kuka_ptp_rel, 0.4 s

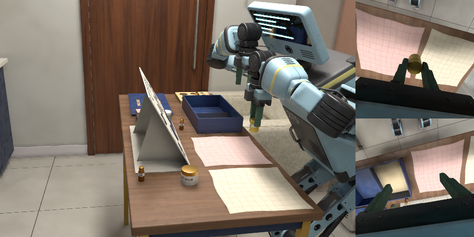R joints 137 13 -61 106 -66 116 -78, 364 -31 228, 0 0 -100, 0 100 0, 110. L joints 142 47 -80 121 -65 104 -101, 395 189 162, 0 0 -100, 0 100 0, 31. Torso joints 324. Base. Camera 881 1262 589, -18 -92 -35, -98 18 4

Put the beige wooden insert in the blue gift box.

R: PTP_REL {A1 0.02, A2 -0.05, A3 -0.02, A4 -0.04, A5 -0.01, A6 0.00, A7 0.01}
L: PTP_REL {A1 -0.01, A2 0.06, A3 0.01, A4 0.03, A5 0.00, A6 0.00, A7 -0.03}
L: GRIP(25.2)
SET_base({forward 7.0, left -65.6, turn_left 0.00})
